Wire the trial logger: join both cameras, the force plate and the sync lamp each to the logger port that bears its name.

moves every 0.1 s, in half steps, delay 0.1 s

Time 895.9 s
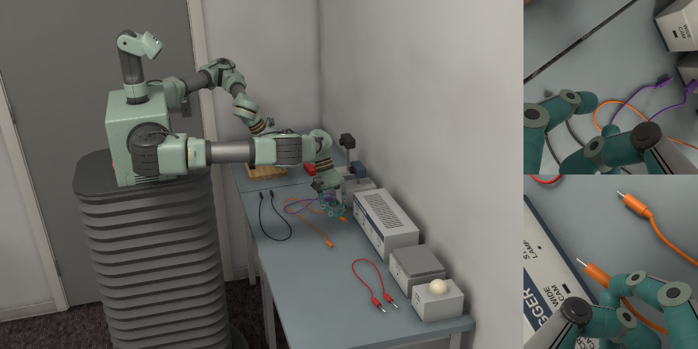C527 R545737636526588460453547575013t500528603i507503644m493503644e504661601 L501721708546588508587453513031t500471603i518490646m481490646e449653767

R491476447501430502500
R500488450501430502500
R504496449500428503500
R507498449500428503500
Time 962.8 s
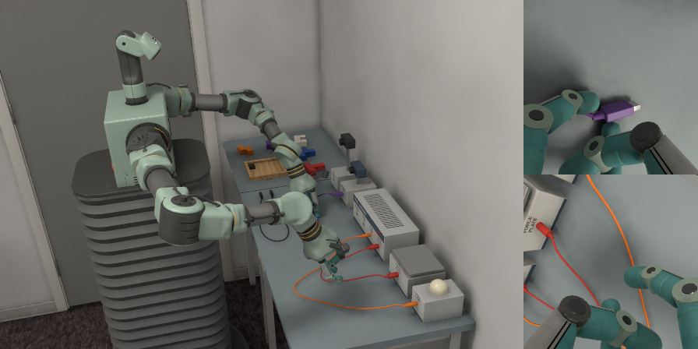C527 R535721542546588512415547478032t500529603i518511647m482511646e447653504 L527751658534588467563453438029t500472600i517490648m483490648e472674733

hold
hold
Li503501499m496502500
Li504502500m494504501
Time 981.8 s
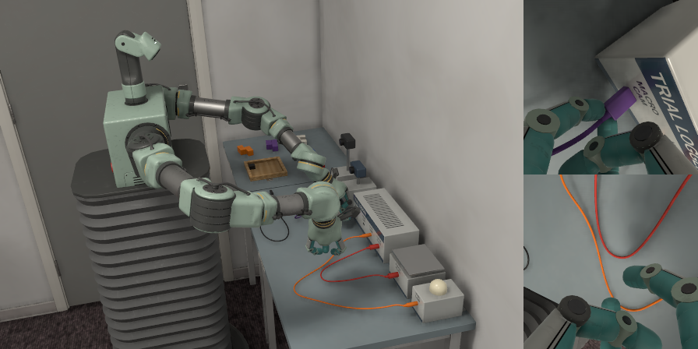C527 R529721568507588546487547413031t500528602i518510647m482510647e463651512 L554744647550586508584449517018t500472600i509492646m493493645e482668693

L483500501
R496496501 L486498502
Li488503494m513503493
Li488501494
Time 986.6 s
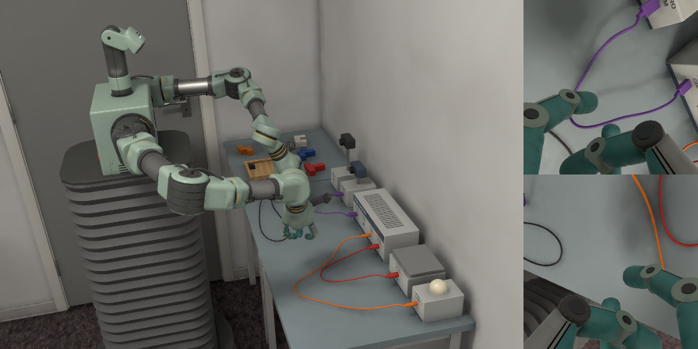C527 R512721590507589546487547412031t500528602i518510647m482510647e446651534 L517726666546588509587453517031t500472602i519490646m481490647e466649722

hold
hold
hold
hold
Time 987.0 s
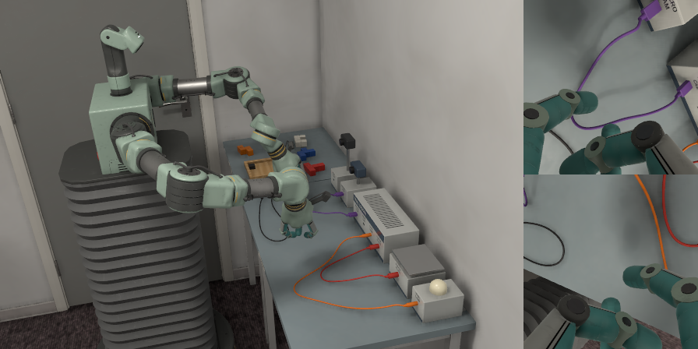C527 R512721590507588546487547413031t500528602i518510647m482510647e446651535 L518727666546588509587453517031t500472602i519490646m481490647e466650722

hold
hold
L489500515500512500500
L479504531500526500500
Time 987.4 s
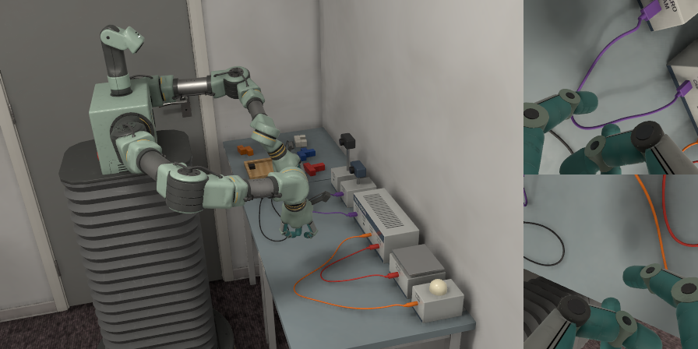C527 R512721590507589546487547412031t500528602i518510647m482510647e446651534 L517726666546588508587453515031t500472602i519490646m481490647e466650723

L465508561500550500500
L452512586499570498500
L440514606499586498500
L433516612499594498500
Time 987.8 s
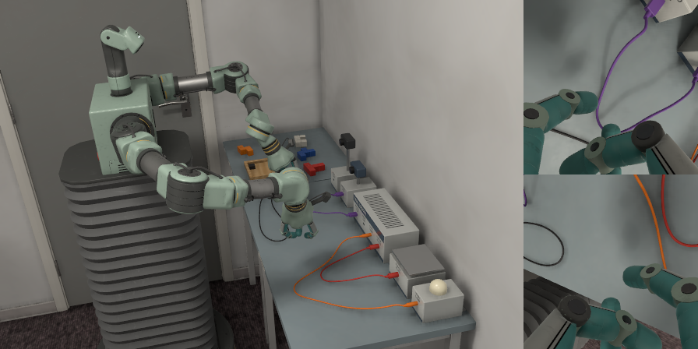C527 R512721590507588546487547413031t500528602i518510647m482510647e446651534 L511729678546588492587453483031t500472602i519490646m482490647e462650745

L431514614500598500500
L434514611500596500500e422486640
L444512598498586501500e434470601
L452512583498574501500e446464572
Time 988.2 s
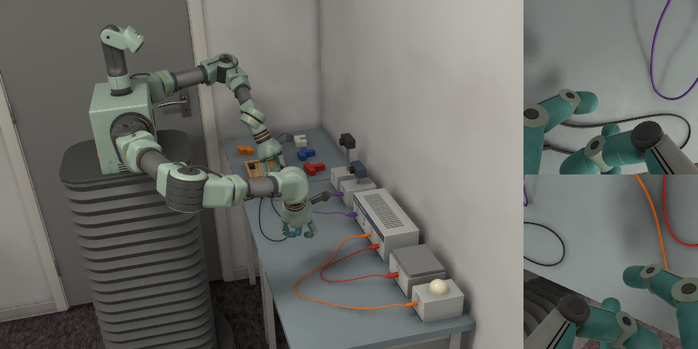C527 R512721591507589546487547412031t500528602i518510647m482510647e446651534 L500732695536588471568453444031t500472602i519490646m482490647e452649766

L459512575498564501500
L462516569499562498500
L462524569499560498500e456534553
L464532562499556498500e458560549
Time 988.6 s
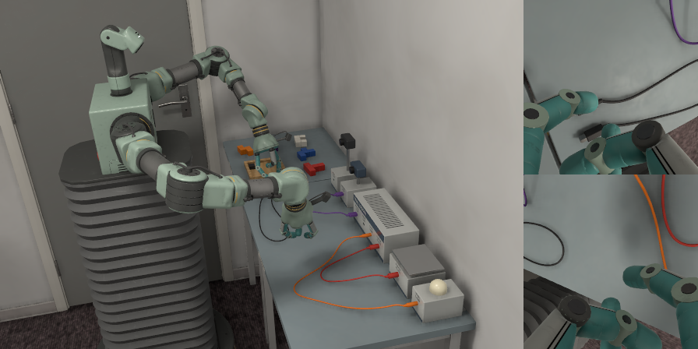C527 R512721590507588546487547413031t500528602i518510647m482510647e446651534 L493734707522588459542453422031t500472602i519490646m482490647e443645777

L471534549500542500500e469560534
L479532531500528500500
L488518513
L495506504500506500500
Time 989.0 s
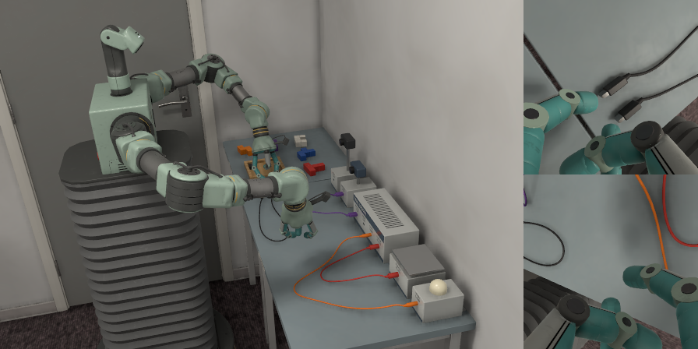C527 R512721591507589546487546412031t500528602i518510647m482510647e446652534 L488741715512588454522453415031t500472602i519490646m482490647e437654785

L497500500
hold
hold
L500508487
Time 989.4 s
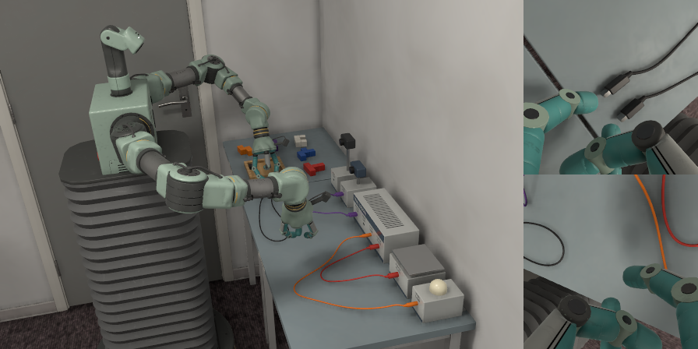C527 R512721590507588546487547413031t500528602i518510647m482510647e446652534 L488741715511588454521453414031t500472602i519490646m482490647e437655785

L504520471
L506534455
L508542451
L504540465
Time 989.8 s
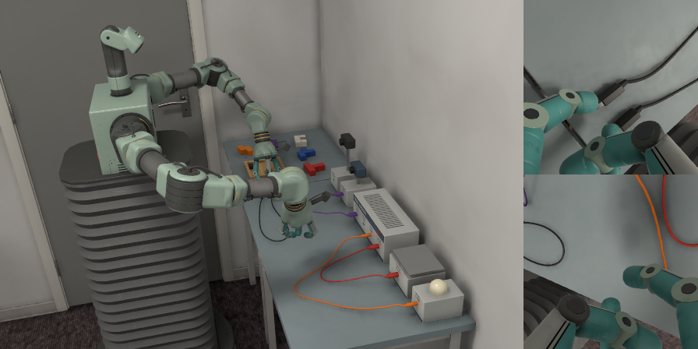C527 R512721590507589546487547412031t500528602i518510647m482510647e446652534 L490745710511588454521453414031t500472602i519490646m482490647e440657782

L500530482
L498516494
L497506500
hold
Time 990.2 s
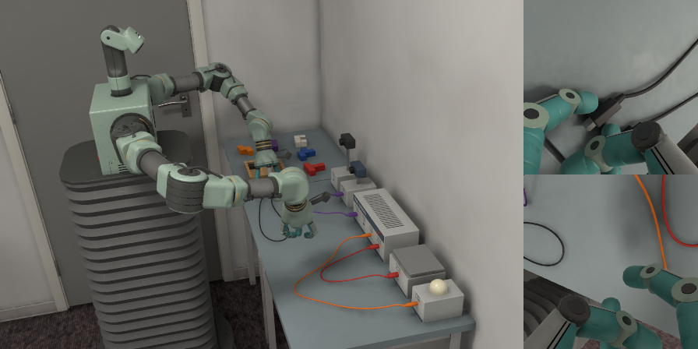C527 R512721590507589546487547412031t500528602i518510647m482510647e446652534 L490750706511588454521453414031t500472602i519490646m482490647e443661778

hold
hold
Li495502501m505502501
hold
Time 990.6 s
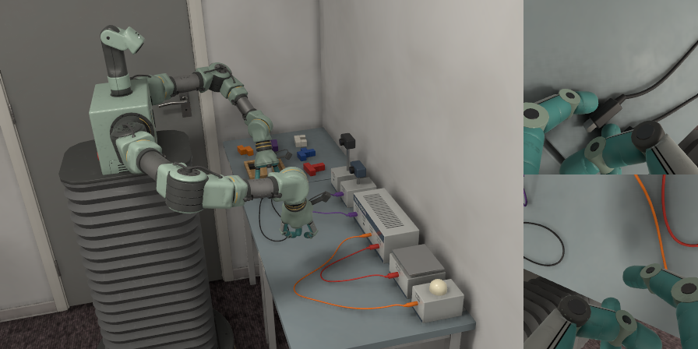C527 R512721590507588546487547413031t500528602i518510647m482510647e446652534 L490750706511588454521453414030t500472602i518490647m482490647e443661778

Li495503501m506503500
Li494504499m507504498
Li493504498m508505497
Li492504497m508505497
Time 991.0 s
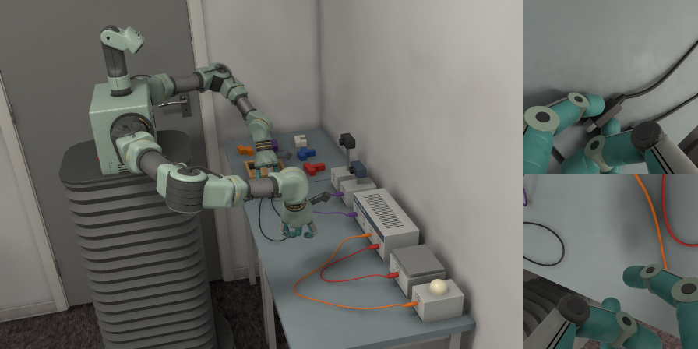C527 R512721590507588546487547412031t500528602i518510647m482510647e446652534 L490750706511588454521453414020t500472602i512494647m489494647e443661778

Li492504497m508504497
Lm509503496
Lm511502495
Lt500501498m512501494
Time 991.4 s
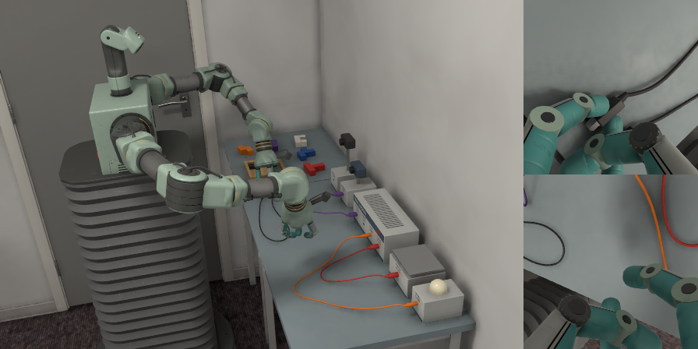C527 R512721590507588546487547412031t500528602i518510647m482510647e446652534 L490750706511588454521453414017t500472602i511496647m490497646e443661778

Lm513500494
Lt500501498m514499494
hold
hold
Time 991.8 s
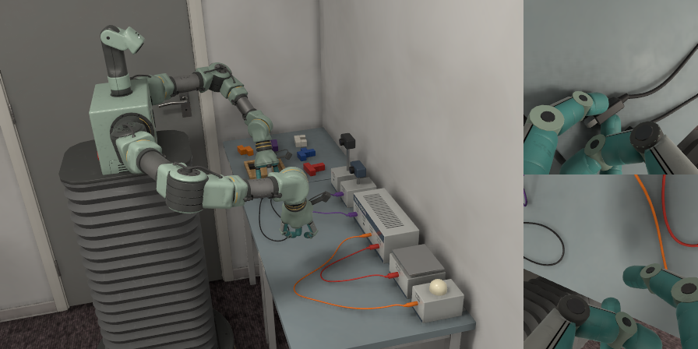C527 R512721590507588546487547412031t500528602i518510647m482510647e446652534 L490750706511588454521453414017t500473600i513496648m493495646e443661778

hold
R494498521502506509500 L497480500502502499500
R492498546507512520500 L498462494502504496500
R486500585514524538500 L503434479502514487500
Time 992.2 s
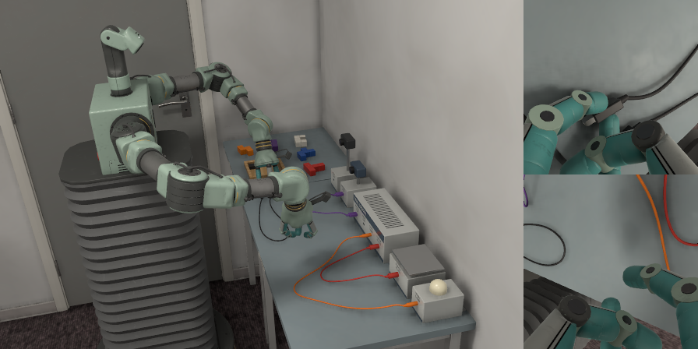C527 R512721592506588547484547413031t500528602i518510647m482510647e446652535 L490749706511588454521453414017t500473600i514496648m494495646e443661778

R483500619520532551500 L507418462503526476500
R477502643526538562500 L513418441504540465500
R475504655533540566500e570530564 L516434426504550455500
R472506658539542567500e563544562 L518458416500556450500
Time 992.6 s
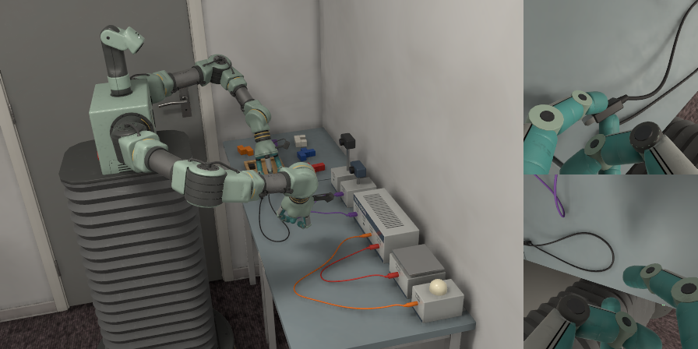C527 R509721612489581558454547425031t500528602i518510647m482510647e456653542 L492737699517587454499453411017t500473600i514496648m494495646e444653777

R472508658543540563500e551554557 L518478413494560447500
R471514654544536555500 L518492416490560448500
R471516645540532544500 L521494419486558449500
R477518614527522529500 L520488425483554452500
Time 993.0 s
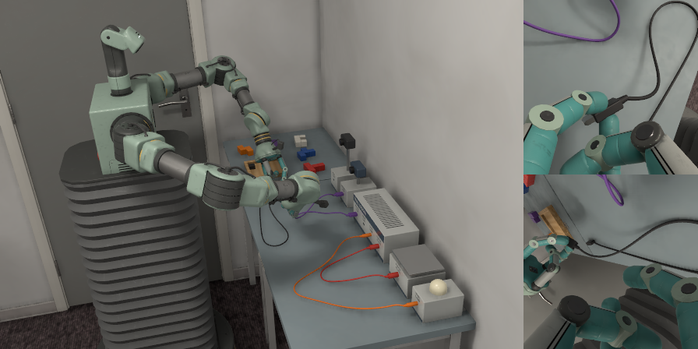C527 R504723640479558578424540450031t500528602i518510647m482510647e465661551 L496733684524579444455458421017t500473600i514496648m494495646e449653771

R482518581516514515500 L518486429479550457500
R489510546508506506500 L516484442480542464500
L512484456484532475500
L505488475489520483500
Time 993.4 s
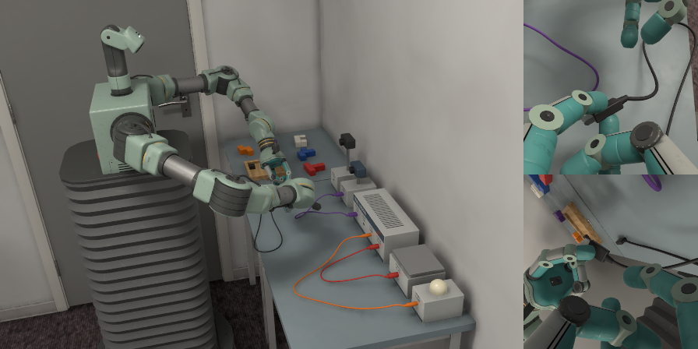C527 R502726653479548585416536460031t500528602i518510647m482510647e468670557 L500731672524566429426465442017t500473600i514496648m494495646e451661767

R497498503
hold
hold
hold
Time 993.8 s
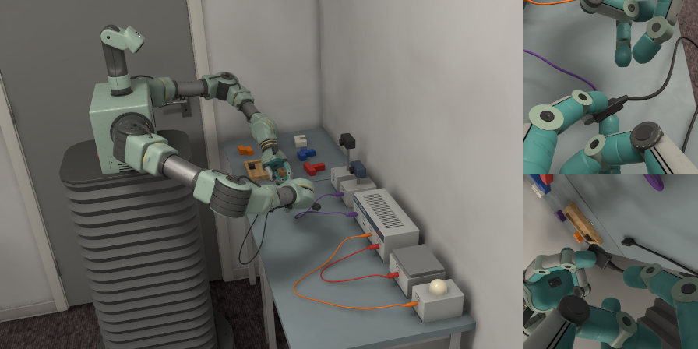C527 R502726654480548586416536460031t500528602i518510647m482510647e468670557 L501730669522563425421467449017t500473600i514496648m494495646e450667767

L497496500
hold
hold
hold
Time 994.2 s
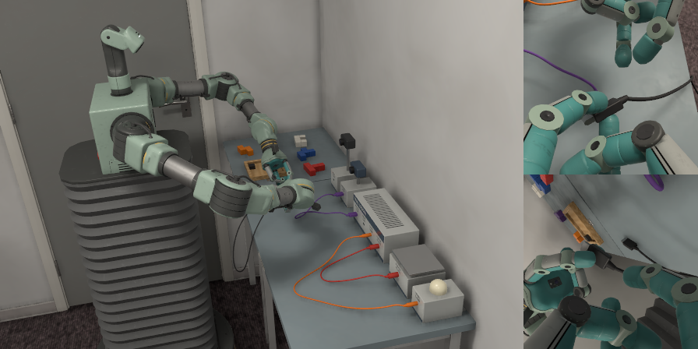C527 R502726654480548586416536460031t500528602i518510647m482510647e468670557 L501730669522563425421466449017t500473600i514496648m494495646e450667767

hold
R495502512503506497500
R491510523507510496500
R487520537510514494500
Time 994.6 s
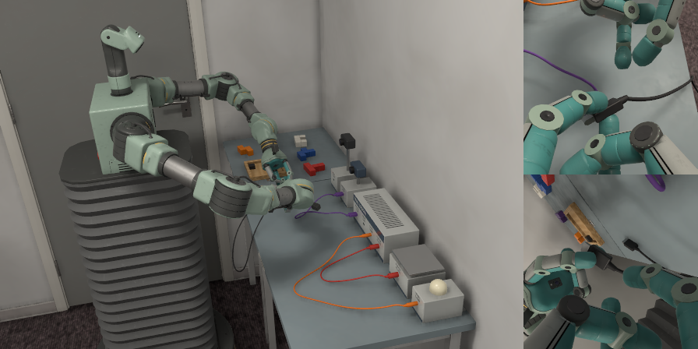C527 R502727655482546587415538463031t500528602i518510647m482510647e467672557 L501730669522563425421467449017t500473600i514496648m494495646e450667767

R487524543510514494500
R488520539509512495500
R491512529
hold
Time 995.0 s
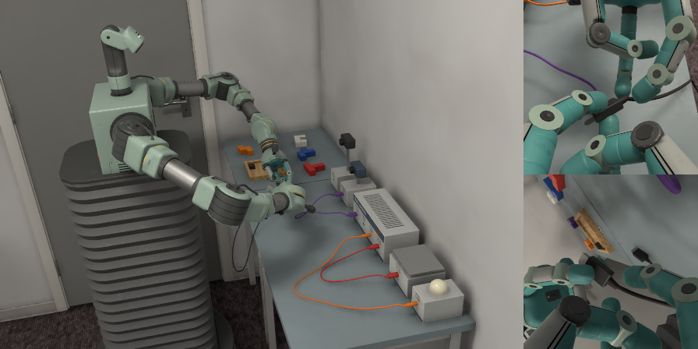C527 R500730661489542590414541470031t500528602i518510647m482510647e466676557 L501729669522563425421467449017t500473600i514496648m494495646e450667767

hold
R497498503
hold
hold
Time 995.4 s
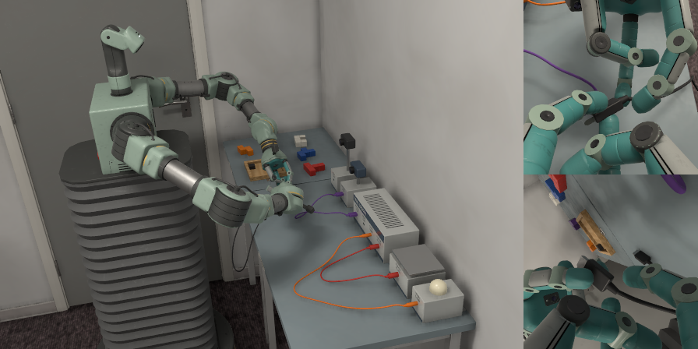C527 R500731662490542590414542471031t500528602i518510647m482510647e466678558 L501729669522563425421467449017t500473600i514496648m494495646e450667767

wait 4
R499498498
hold
hold
hold
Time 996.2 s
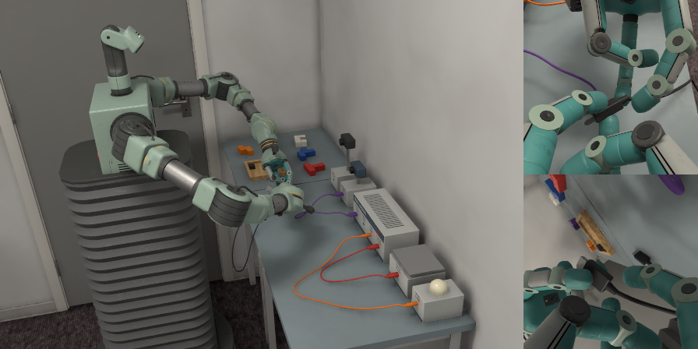C527 R500731662490542590414542471031t500528602i518510647m482510647e466678558 L501730669522563425421467449017t500473600i514496648m494495646e450667767

R497496503i492496500m508495500
Ri487493496m513492495
Ri487493495m514492494
Ri487492493m512493493
Ri486493493m514493492
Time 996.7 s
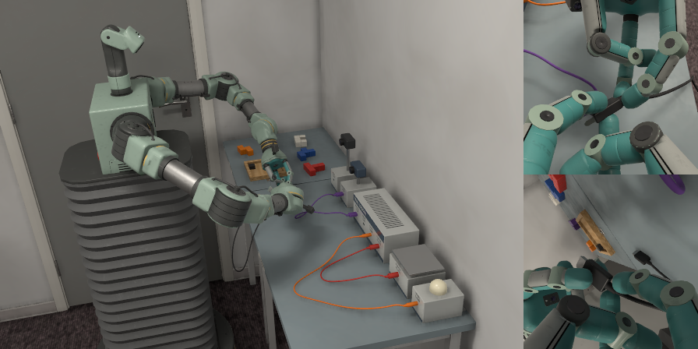C527 R500731662490542590414542471016t500528602i509504644m491504644e466678558 L501729669522562425421467449017t500473600i514496648m494495645e450667767

Ri486494493m515494492
Ri486496493
Rt500500499
Rm514497492
hold
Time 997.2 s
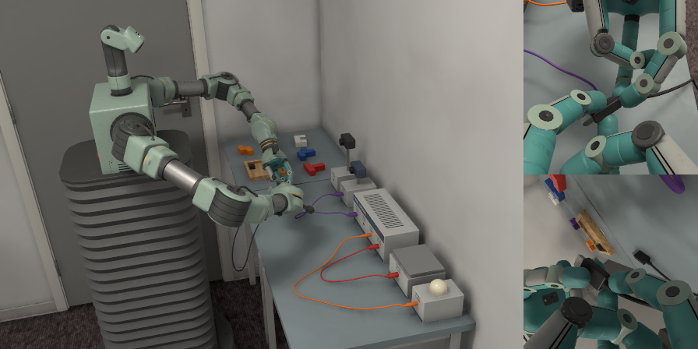C527 R500731662490542590414542471015t500528602i509502644m492502644e466678558 L501729669522562425421467448017t500473600i515495648m495494645e450667767

hold
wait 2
Lt500500498i504498500m495497500
Li505497500
hold
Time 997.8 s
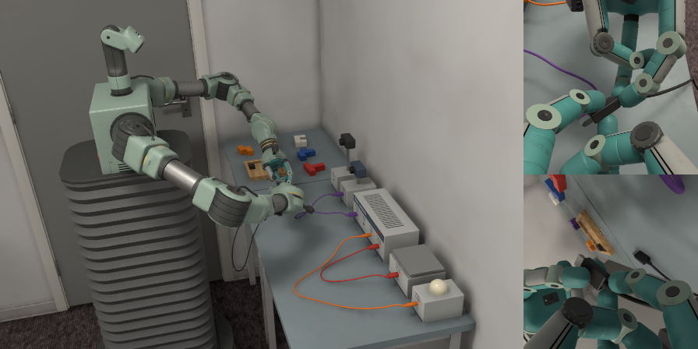C527 R500731662490542590414542471014t500528601i509501644m492501644e466678558 L501730669522563425421466449021t500473598i517494648m492492645e450667767

Lt500500501i505497500m495498500
Li501499500m495498499
Lt500499502i499501500m495497500
Lt500499502i497500500m494498501
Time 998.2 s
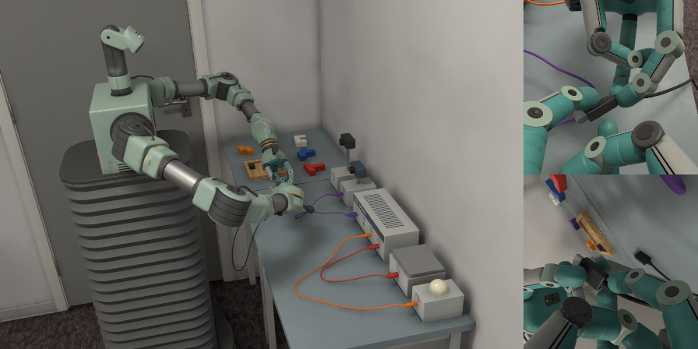C527 R500731662490542590414542471014t500528601i509501644m492501644e466678558 L501730669522563425421466449027t500473599i521492648m488490645e450667767

Lt500499502i498499499
Lt500499502m497500501
hold
Lt500500501
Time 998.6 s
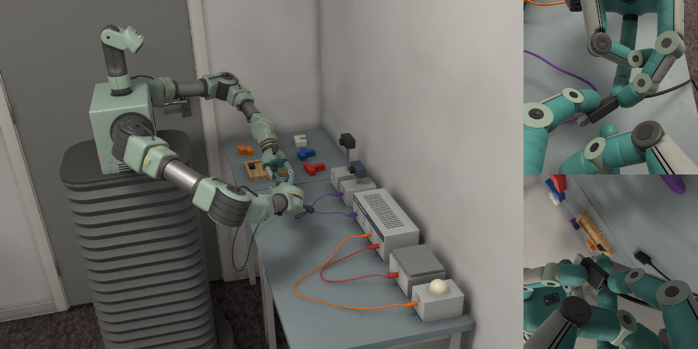C527 R500731662490542590414542471014t500528602i509501644m492501644e466678558 L501730669522563425421467449030t500471602i519491647m483489646e450667767

hold
hold
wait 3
R508498494495504497500 L492486515
R520500483486510493500 L485472531504496502500
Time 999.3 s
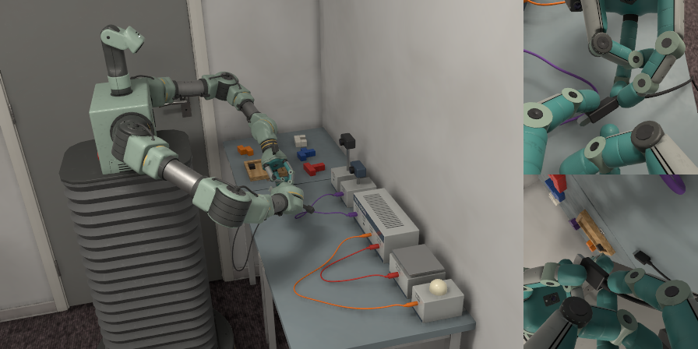C527 R500731662490542590414542471014t500528601i509501644m492501644e466678558 L501729669522563425421467449030t500471602i519491647m483489646e450667767

R541502468474520485500 L477454559508482509500i499500500
R557504456465528480500 L467442578513468521500
R571502447456534477500e514446501 L465442588516452531500i499499500e470396544
R575500444455536478500e536376527 L466448587518442540500e469408534
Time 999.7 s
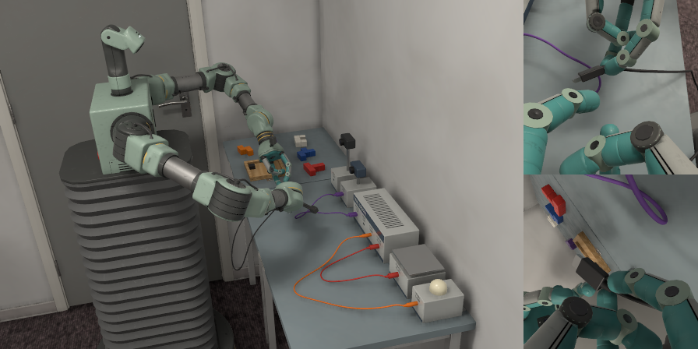C527 R506732657501553585414544474014t500528602i509501644m492501644e467670556 L498724678525566430427465441030t500472603i518491647m483489646e447657773

R566498451460532481500e540370544 L474460572514446538500i500499499m499501501e474438525
R557494459466526485500e543368553 L483472551509458529500
R545490464474520488500 L487480537505470522500
R527494477481514493500 L491484529504478517500
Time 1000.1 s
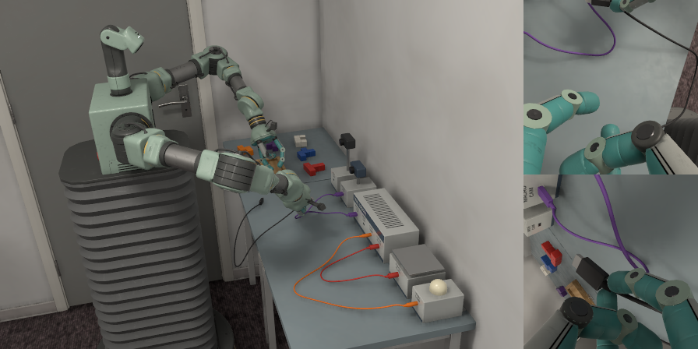C527 R519733648523570567415549479014t500528601i509501644m492501644e473648563 L494716692530578445459458419030t500471602i518490647m482490647e441643779

R523496481482512494500e523438551 L489486528503480516500
R521494482483510496500e520446551 L490486525503480516500
R520496483483510496500e512470532 L488486526503478516500
R527498479480514496500e506494513 L489482533501472520500
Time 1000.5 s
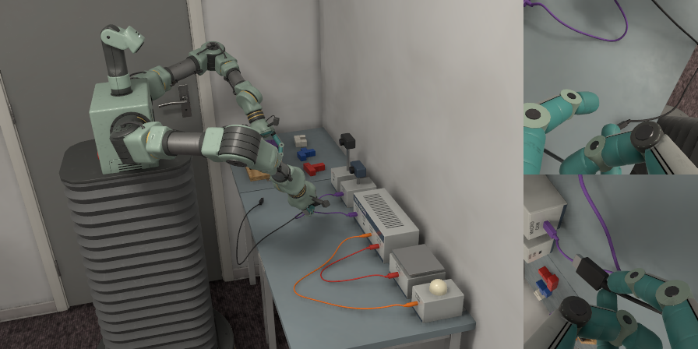C527 R524733644529576559415549479014t500528601i509501644m492501644e476638570 L493714697528582450474457414030t500472602i518490646m482490647e439639781

R548504467467522492500e505522503 L483472557498456531500
R572510452454532486500e513532515 L478460582495438541500
R585524446447534487500e524542537 L471454598491426545500
R589534450448532489500e530550553 L469454600490428540500
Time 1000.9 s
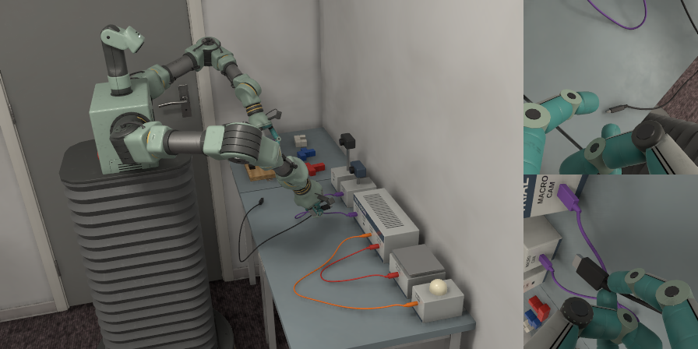C527 R533735638539584538415549480014t500528601i509501644m492501644e478642572 L490710707526586457507454412030t500472602i518490646m482490647e432635786

R581542462458526494500e531558561 L474464583489440530500
R567540477471518496500e525562555 L481474558493458519500e466498521
R548532488483510499500e518554540 L489486530495476510500e479496513
R530520495e511540525 Le494500505
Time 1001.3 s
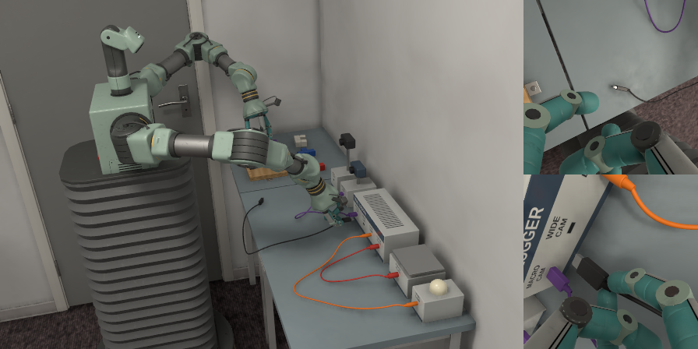C527 R547742631546588512414547482014t500528601i509501644m492501644e482651580 L486704721525588460544453423030t500471602i518490646m482490647e423633792

Re507522518
R503502500499500498500
hold
R497496500
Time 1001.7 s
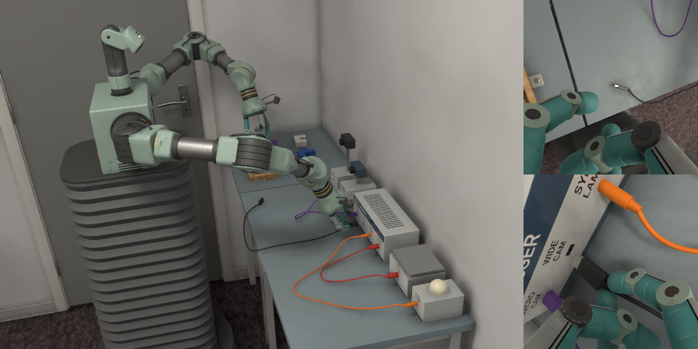C527 R550744630546588509414547482014t500528602i509501644m492501644e483654581 L486704721525588460546453425030t500472603i518490646m482490647e422633793

hold
hold
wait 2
R497496497 L499498498
hold
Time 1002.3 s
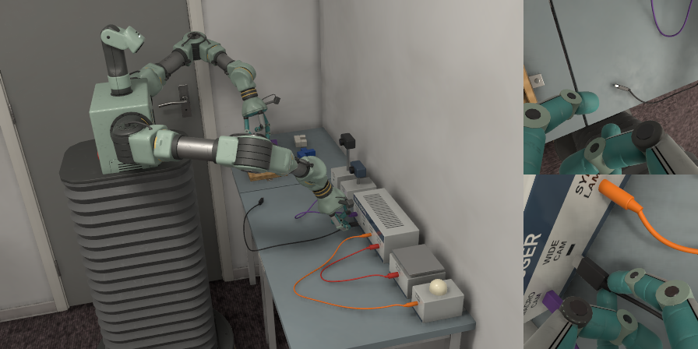C527 R550744630546588509414547481014t500528601i509501644m492501644e483653581 L486704722525588460546453425030t500472602i518490646m482490647e423633793

hold
hold
R499500498506500500500
R502502499514502501500
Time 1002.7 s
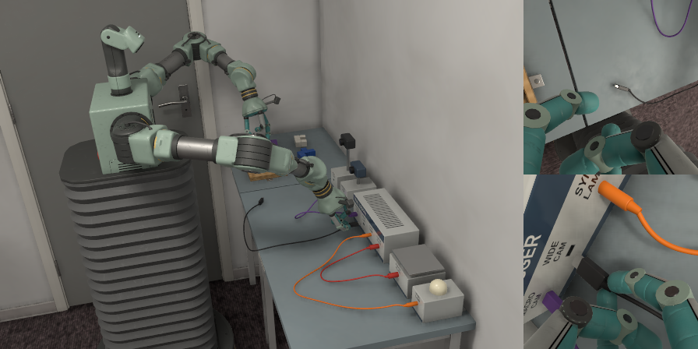C527 R550744630546588509414547481014t500528602i509501644m492501644e482653581 L486704721525588460546453425030t500471602i518490646m482490647e423633793

R503504497518502500500
R505504496518502500500
R503502497513500500500
R507500499
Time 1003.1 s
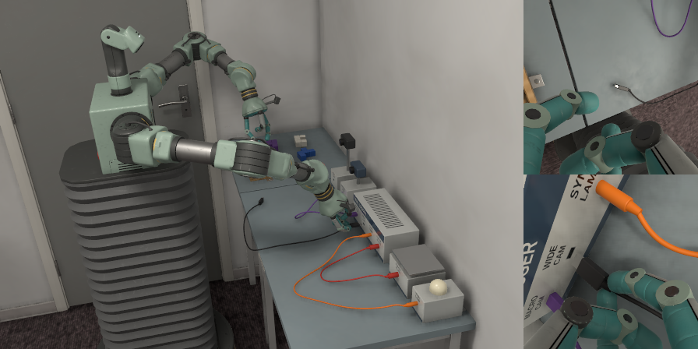C527 R551745630546587517413548487014t500528601i509501644m492501644e481657577 L486704721525588460546453425030t500472603i518490646m482490647e423633793

R507498502503500500500
R507498502
R508496503
R513492502
